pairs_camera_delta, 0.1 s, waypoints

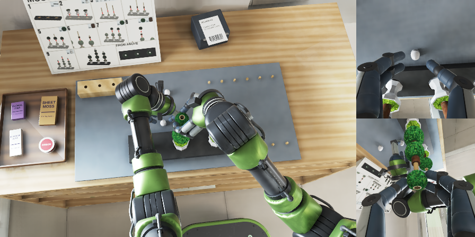R 13 -2 831, -48 18 86, -23 92 -32, 29, tips 0 -22 146, 12 25 146, -12 23 147. L -53 -1 1075, 0 33 94, 100 6 -2, 38, tips 0 28 145, 12 -27 147, -12 -27 146. Camera 1082, -1 -33 -94

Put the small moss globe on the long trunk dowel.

R: position x=-1 y=+6 z=+17 rotation rx=+0.0 ry=-0.2 rz=-0.5 grip=-15 thumb thumb_x=+0 thumb_y=+6 thumb_z=-1 index index_x=+0 index_y=-4 index_z=-1 middle middle_x=+0 middle_y=-5 middle_z=-1 | L: position x=+0 y=+1 z=+0 rotation rx=-0.3 ry=-0.2 rz=-0.8 grip=+1 thumb thumb_x=+0 thumb_y=+0 thumb_z=+0 index index_x=+0 index_y=+0 index_z=+0 middle middle_x=+0 middle_y=+0 middle_z=+0
